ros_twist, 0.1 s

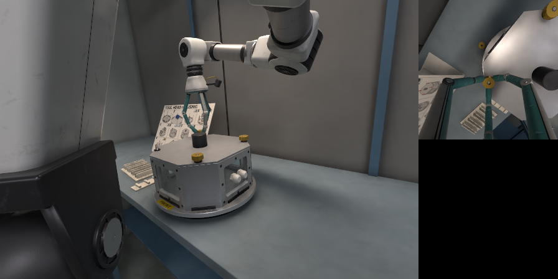R 590 -138 181, 0 0 -100, -80 60 0, 23, tips 0 -16 199, 16 9 199, -16 11 199. Base. Camera -143 -169 328, 97 1 -25, -2 -99 -10

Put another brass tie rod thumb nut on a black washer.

twist: {linear: {x: -0.003, y: -0.003, z: -0.001}, angular: {x: 0.00, y: 0.00, z: -2.13}}
gripper: {position: 0.008}
thumb: {thumb_x: 0.000, thumb_y: 0.000, thumb_z: 0.000}
index: {index_x: 0.000, index_y: 0.000, index_z: 0.000}
middle: {middle_x: 0.000, middle_y: 0.000, middle_z: 0.000}
cmd_vel: {linear: {x: 0.000, y: 0.000}, angular: {z: 0.00}}
